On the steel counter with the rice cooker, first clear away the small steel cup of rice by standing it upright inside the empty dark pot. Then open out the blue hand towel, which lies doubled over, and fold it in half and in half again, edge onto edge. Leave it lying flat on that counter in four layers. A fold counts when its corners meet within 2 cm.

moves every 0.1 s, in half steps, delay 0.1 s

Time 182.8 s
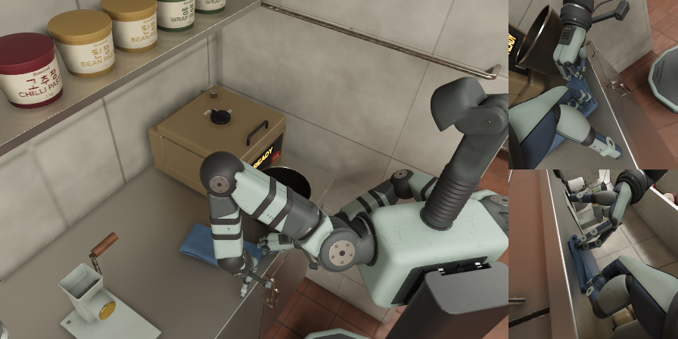C545 R521768422446582518416451476000t518537568i516534601m505537563r492534556e627716451 L509763392495598480472480406080t513510603i518411604m503409606r489409602e493645386

Lr500501500
hold
L502498498r500501500
L502482498m499502500
Ri500497499 L502460500m499501500
L499452510500502500500
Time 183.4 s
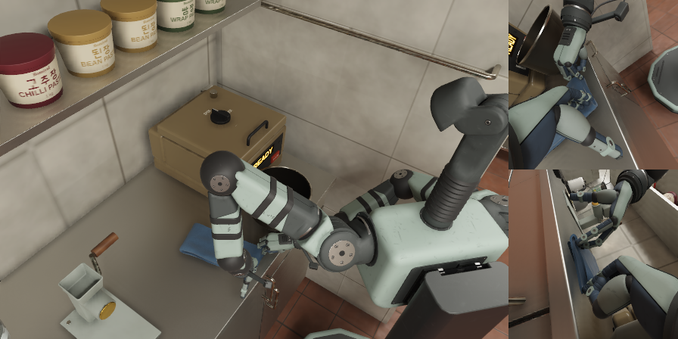C545 R521768422446583518416451476000t518537568i516533601m505537563r492534556e627716451 L509760392495598480472479406080t513510603i518411604m503412605r489410602e496641388

L495454525502502500500m500498500
L488466548506504499500m501498500
L482476569510506497500
Ri500498499 L478482579512508497500
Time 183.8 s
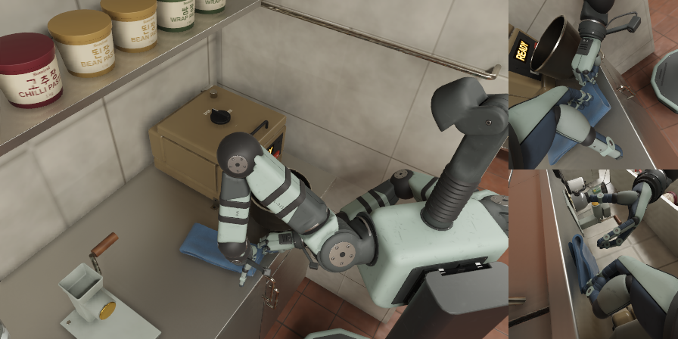C545 R521768422446582518416451476000t518537568i516533602m505537563r492534556e627716451 L507752398494598482470481407080t513511603i518411604m503411605r489410602e502634391

Ri500499499 L478486579512508497500
L482488567510506497500
Ri499500500 L486490552508504497500
Ri499500500 L494494529
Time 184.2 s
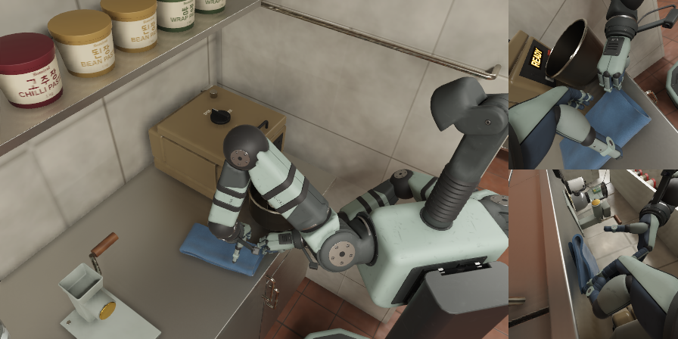C545 R521768422446583518416451476000t518537568i516533601m505537563r492534556e627716451 L503749415497599489464489407080t513511603i518411604m504411605r489410602e505633394

L499498510502502500500
Ri499500500 L502498500
Ri499501500 L502498498
hold
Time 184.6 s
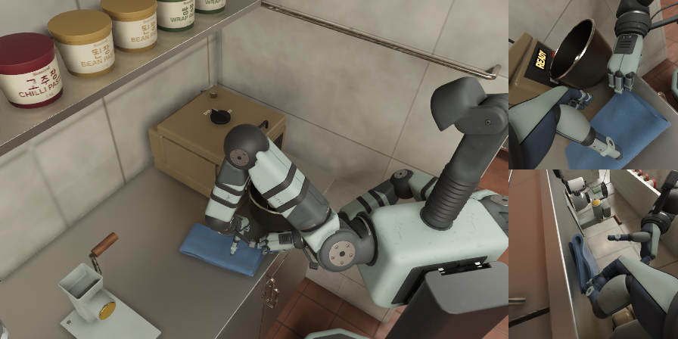C545 R521768422446583518416451476000t518537568i516534602m505537563r492534556e627716451 L502748419497600491463491408080t513511603i518411604m504411605r489410602e505634395

hold
R506492497
R511482495
R521474493
R527470491i499504502
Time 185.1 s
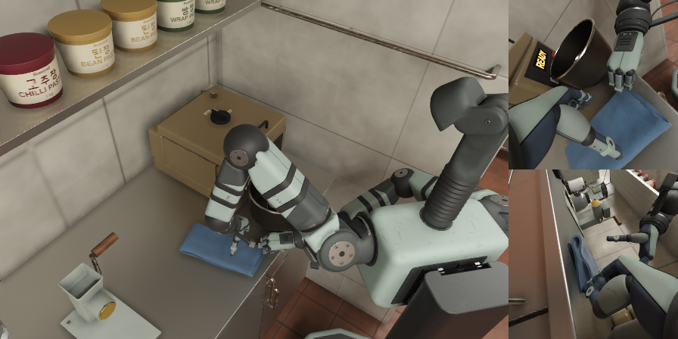C545 R522766422447583518416451476000t518537568i515535602m505537563r492534556e627715452 L502749419497600491463491408080t513511603i518411604m504411605r489410602e505633395

R527474489i499505503e518494512
R523480489
R515490494
R506494497
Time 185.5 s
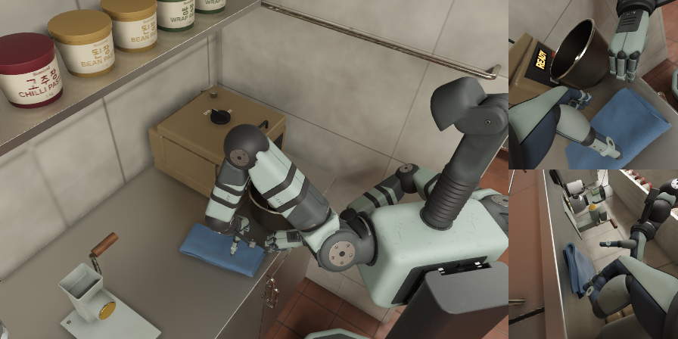C545 R527761420446583518416451476000t518537568i515540604m505537563r492534556e631713455 L502748419497600491463491408080t513511603i518411604m504411605r489410602e505633395

hold
hold
Lm500501500
Li498500500m500513500r500507501
Li497500500m500539488r500532497
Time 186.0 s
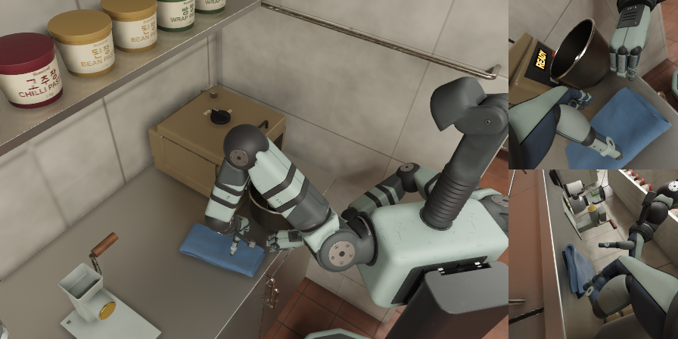C545 R527761420446583518416451476000t518537568i514540605m505537563r492534556e632712455 L502748419497600491463491408080t513511603i518411604m504411605r489410602e505633395

Li496500500m501546471r501553475
Li497500500m502536460r502546458
Li498500500m502516469r502524461
Lm501505484
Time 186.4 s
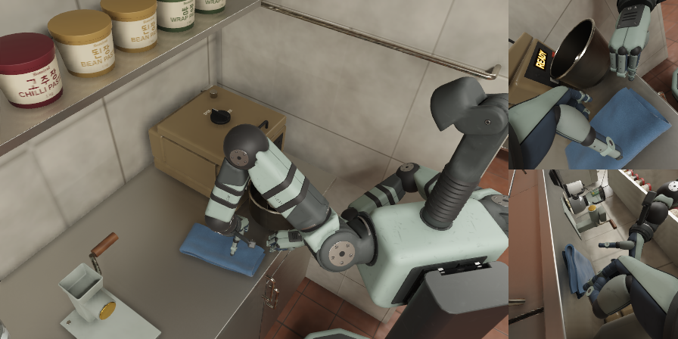C545 R527761420446583518416451476000t518537568i514540605m505537563r492534556e632712455 L502748419497600491463491408061t513510603i514411604m505462568r491466566e505633395

Li499500500r501501493
Lr500500495
R511498495 L508502497t500497501i500503501
R529496488 L517508492500504502500t500494501i500507501
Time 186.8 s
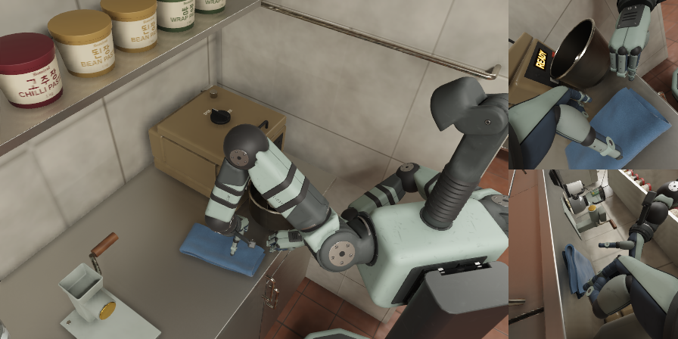C545 R527761419446583518416451476000t518537568i514540605m505537563r492534556e632712455 L502749419497600491463491408060t513510603i513411604m505463563r492467557e505633395

R540494485 L527512489500506502500t500490501i500510501
R544492484 L529512490500506500500t500489500i500510500
R544492482 L529512490502506500500t500489500i500510500
R540494483e525508505 L527514491502506500500t500489500i500510500
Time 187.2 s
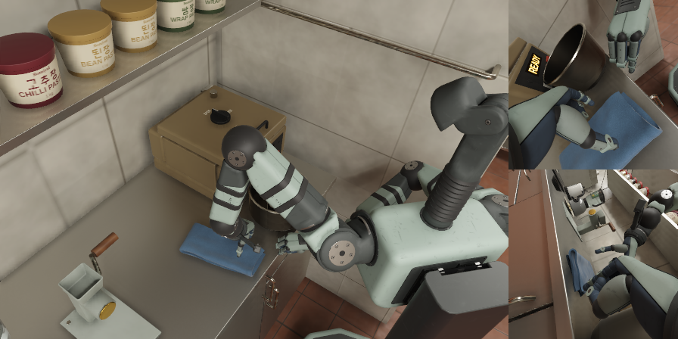C545 R535759416446582518416451476000t518537568i514540604m505537563r492534556e636712457 L507751417496600492459491409043t513499605i513423605m505463563r492467556e504635396

R529496488 L525514491500504500500t500489500i500511500
R515496494 L525514493500504500500t500489500i500506500
R506498497 L521512493t500497500i500505500
L518510496500502500500t500498500i500504500
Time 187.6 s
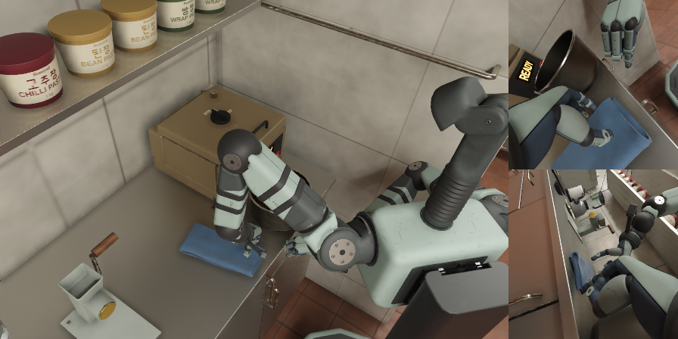C545 R540759414446582518416451476000t518537568i514540604m505537563r492534556e639713458 L512755416496600492456491410025t513486605i513434605m505463563r492467556e501638396

L516510496t500498500
L514512496500502500500i500504500
L514512498t501483496i502517496m500500498r500500498
L512512499t500498500i499500500m500500499r500500499
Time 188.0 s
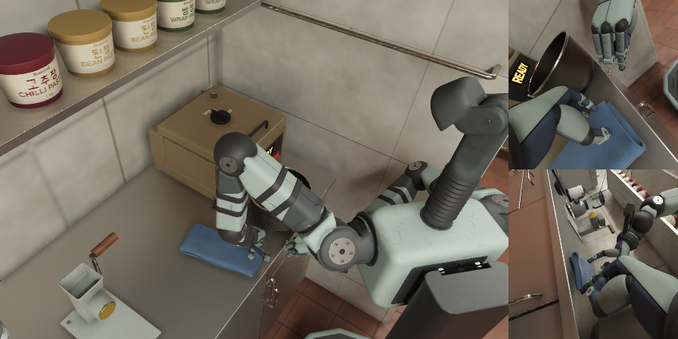C545 R540759414446582518416451476000t518537568i514540604m505537563r492534556e639713458 L515758415496600492455491411016t513482604i513442605m505463562r492467555e499641397

L512512499t499502500
L512512499i499491502m500500501r500500501
L510508499
hold
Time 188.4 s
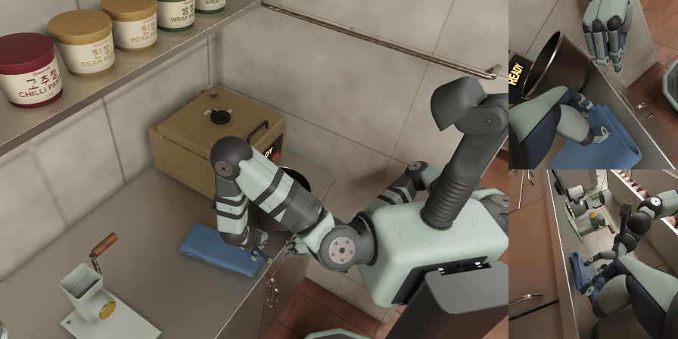C545 R540759414446582518416451476000t518537568i514540604m505537563r492534556e639713458 L517760415496600492455491411020t512483604i513438605m505463562r492467555e497644397

L504500498
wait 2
L502498500
hold
L502500500
L500504500
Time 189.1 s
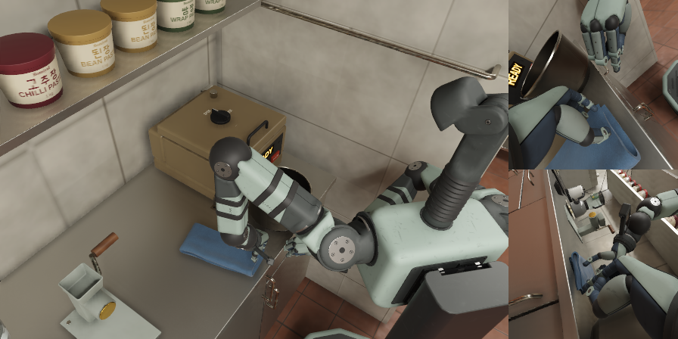C545 R540759414446582518416451476000t518537568i514540604m505537563r492534556e639713458 L517761415496600492455491411020t512484604i513438606m505463562r492466556e497645397

L500508498
L500510498
L500510498
L500508500
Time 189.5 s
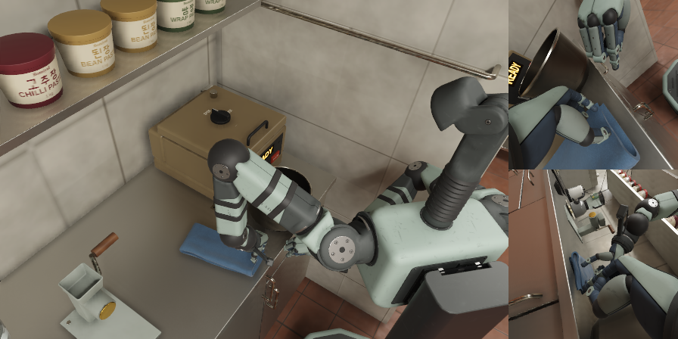C545 R540759414446582518416451476000t518537568i514540604m505537563r492534556e639713458 L516762415496600492455492411020t512484604i513438606m505463562r492466556e496646397

L502508500
L504508498
L502508498
L502508498
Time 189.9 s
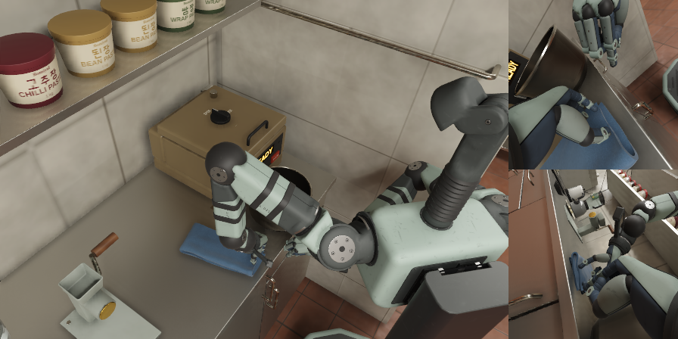C545 R540759414446582518416451476000t518537568i514540604m505537563r492534556e639713458 L516765416496600492455492411020t512484604i513438606m505463562r492466556e494649398

L502510498
L502510498
L502510498
L502496498
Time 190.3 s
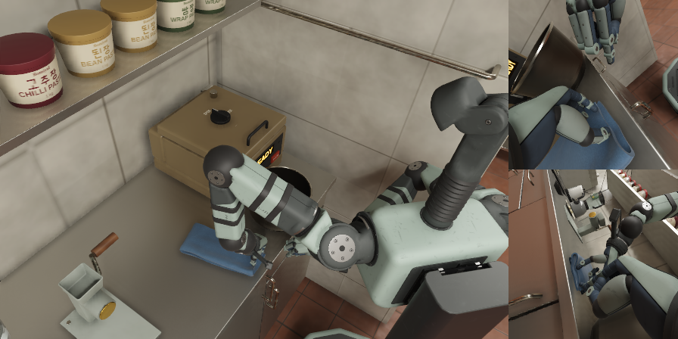C545 R540759414446582518416451476000t518537568i514540604m505537563r492534556e639713458 L516766416496600493455492411020t512484604i513438605m505463562r492466556e493651397

Lt501499501
Li499499500
hold
hold
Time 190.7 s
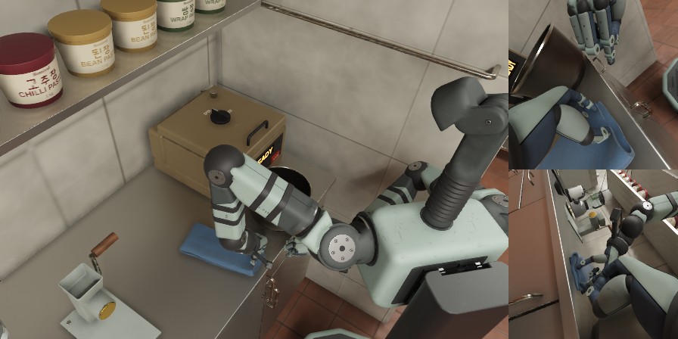C545 R540759414446582518416451476000t518537568i514540604m505537563r492534556e639713458 L516766416496600492455491411020t513483605i513438605m505463562r492466556e493650398

hold
Lt500495500i500504500
Lt500494500i500505500
L502502498t500493500i500506500
Lt500493499i500506500
Lt500493499i500506500
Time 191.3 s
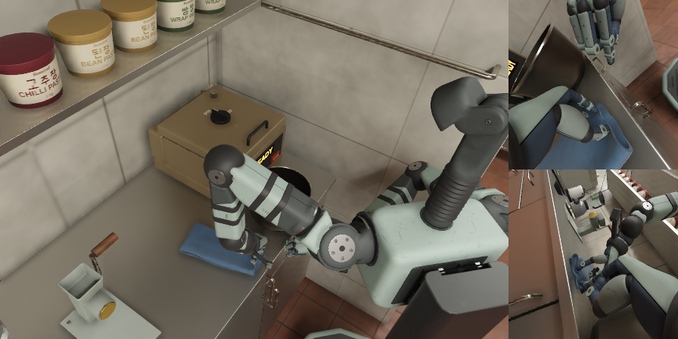C545 R540759414446582518416451476000t518537568i514540604m505537563r492534556e639713458 L516766415496600492455491411014t512479605i512442605m505463562r492466556e493650398

Lt501493499i501506500
Li501507500
Lt500495500i501507500
Lt500495500i501508500
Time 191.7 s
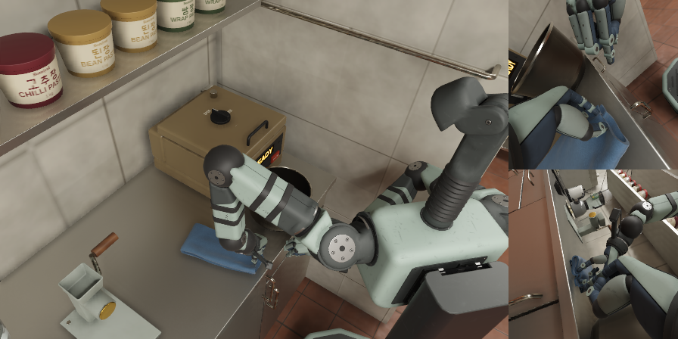C545 R540759414446582518416451476000t518537568i514540604m505537563r492534556e639713458 L516766415496600492455491411006t512474605i513448606m505463562r492466556e493650398

Lt500494500i501508499
Lt500493499i501510498
Lt500497499i501510497
Lt501492498
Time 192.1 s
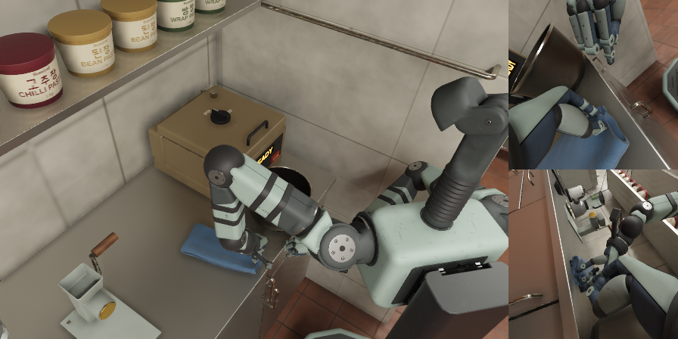C545 R540759414446582518416451476000t518537568i514540604m505537563r492534556e639713458 L516766415496600492455491411003t512473606i513452607m505463562r492466556e493650398

Lt501486496i502514495m500500498r500499498
L502502498t502480494i503518493m500500497r500500497
hold
Lm500500497r500500498
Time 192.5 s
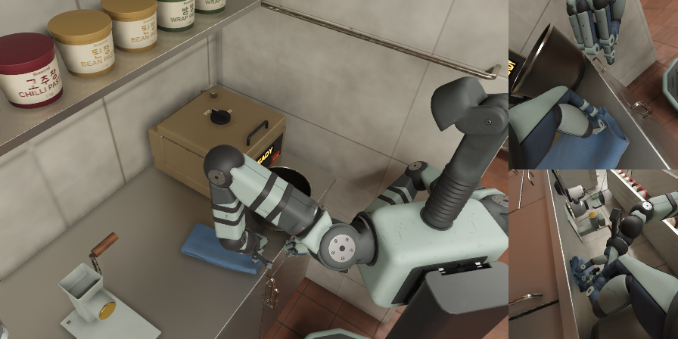C545 R540759414446582518416451476000t518537568i514540604m505537563r492534556e639713458 L516766416496600492455491411000t513472605i514455606m505463560r492466553e493650398

Lm500500497r500500498
Lt500482494i501517493r500500498
Lm500500497r500500498
Lr500500498
L500494498t500481493i501518492m500500498r500500498
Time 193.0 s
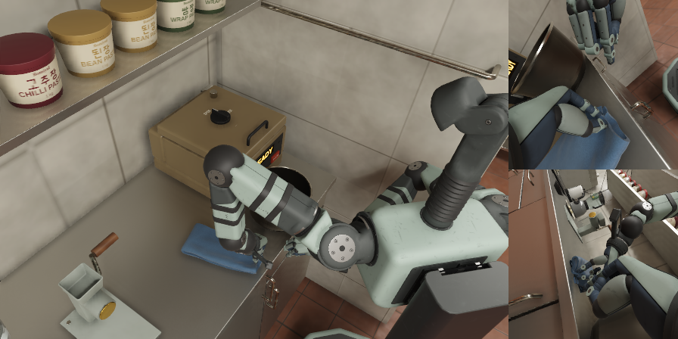C545 R540759414446582518416451476000t518537568i514540604m505537563r492534556e639713458 L516766416496600492455491411000t514472605i516456606m505463556r492466550e493650398

L498480498m500500498r500499498
L494470501
L490466503m500499498r500499499
L485464506504502500500r500499499
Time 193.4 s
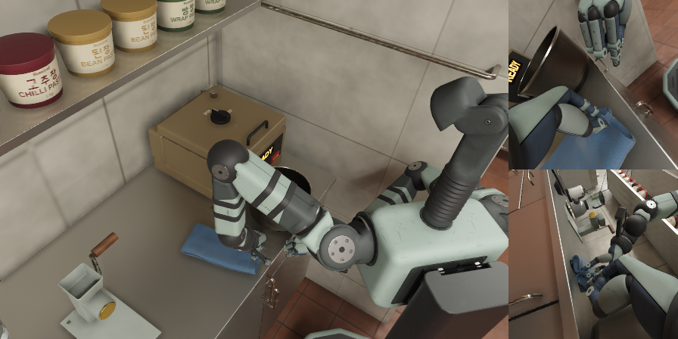C545 R540759414446582518416451476000t518537568i514540604m505537563r492534556e639713458 L515762416496600492455491411000t514471605i516456606m505463554r492465548e496647398

L475458509506502499500
L467452512506502497500r500499499
L465450512506502497500
L465452512508504497500
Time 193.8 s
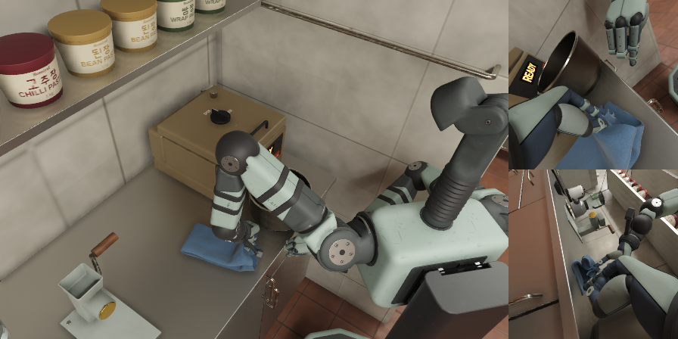C545 R540759414446582518416451476000t518537568i514540604m505537563r492534556e639713458 L509753418497600496454495411000t514471605i516456606m505462553r492464547e500639396

L467456512506504497500
L479468507504502498500
L490484503
hold
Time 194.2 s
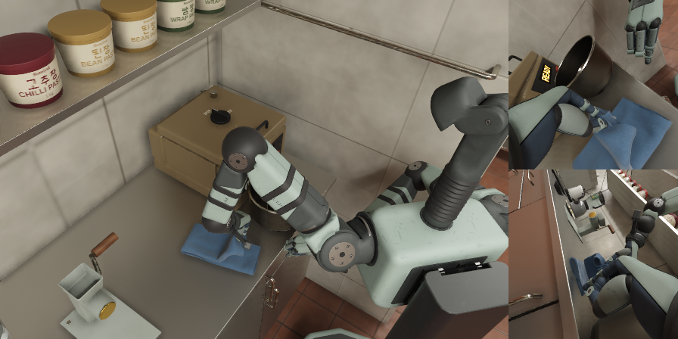C545 R540759414446582518416451476000t518537568i514540604m505537563r492534556e639713458 L503745421499600500452499412000t514471605i516455606m505462553r492464547e504633392

hold
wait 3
L504500498
hold
hold
